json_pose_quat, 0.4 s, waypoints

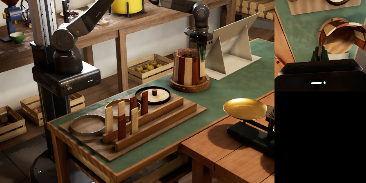R 591 440 175, 8 0 -100, -100 -2 -8, 9. Base. Camera 1838 -976 936, -70 56 -45, 64 77 -4
{"arm": {"position": [0.591, 0.440, 0.175], "rotation": [0.026, -0.712, 0.701, -0.028], "gripper": 0.009}, "base": [0.000, 0.000, 0.000]}

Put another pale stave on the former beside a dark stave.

{"arm": {"position": [0.589, 0.441, 0.143], "rotation": [0.026, -0.712, 0.701, -0.029], "gripper": 0.000}}
